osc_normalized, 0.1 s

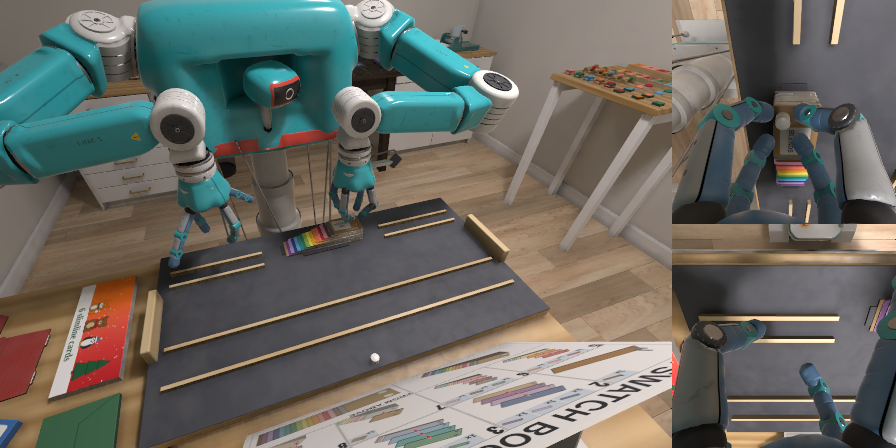R 345 -143 104, 0 0 -100, 71 71 0, 45, tips 0 -29 123, 96 0 108, 0 29 123, -96 0 108. L 335 126 76, 0 0 -100, 71 70 0, 27, tips 0 19 123, 21 0 123, 0 -21 123, -19 0 123. Base. Camera 825 -70 495, -72 23 -65, 31 95 -1

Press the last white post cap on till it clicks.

[0.000, 0.000, 0.000, 0.000, 0.000, 0.000, 0.27, 0.000, 0.000, 0.000, 0.000, 0.000, 0.000, 0.000, 0.000, 0.000, 0.000, 0.000, 0.000, 0.013, 0.000, 0.029, 0.000, 0.000, 0.000, 0.63, 0.000, -0.007, 0.003, 0.000, 0.000, 0.000, 0.000, 0.000, 0.000, 0.000, 0.000, 0.000, 0.000, 0.000, 0.000]
